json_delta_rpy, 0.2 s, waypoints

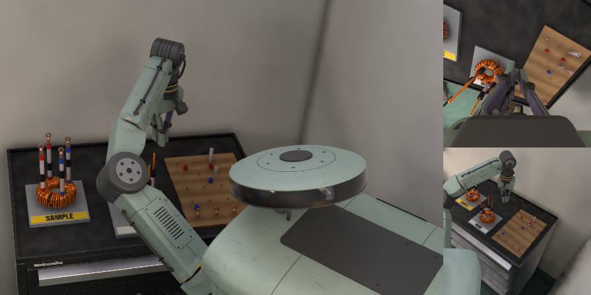R 655 -293 162, 1 -1 -100, -28 -96 1, 7. Base. Camera -288 1022 1244, 41 -72 -56, -83 -56 10

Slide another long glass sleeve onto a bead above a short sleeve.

{"arm": {"position": {"x": 4.0, "y": 45.3, "z": 25.8}, "rotation": {"roll": 0.5, "pitch": 0.3, "yaw": -2.0}, "grip": 0.00}, "base": {"forward": 0.1, "left": 0.2, "turn_left": 0.0}}
